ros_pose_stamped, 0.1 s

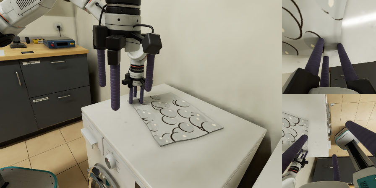R 712 -104 253, 0 0 -100, 0 -100 0, 116. L 706 265 28, 0 0 -100, -70 -71 0, 44. Camera 777 -424 406, -6 90 -44, 99 10 6
right_pose: {position: {x: 0.7123, y: -0.1036, z: 0.2532}, orientation: {x: 1.000, y: 0.000, z: -0.001, w: 0.001}}
right_gripper: {position: 0.1160}
left_pose: {position: {x: 0.7060, y: 0.2654, z: 0.0276}, orientation: {x: 0.925, y: -0.380, z: 0.002, w: 0.001}}
left_gripper: {position: 0.0437}

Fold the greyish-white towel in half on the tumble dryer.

right_pose: {position: {x: 0.7125, y: -0.1036, z: 0.2531}, orientation: {x: 1.000, y: 0.000, z: 0.000, w: 0.001}}
left_pose: {position: {x: 0.7063, y: 0.2655, z: 0.0264}, orientation: {x: 0.925, y: -0.380, z: 0.002, w: 0.002}}
left_gripper: {position: 0.0369}
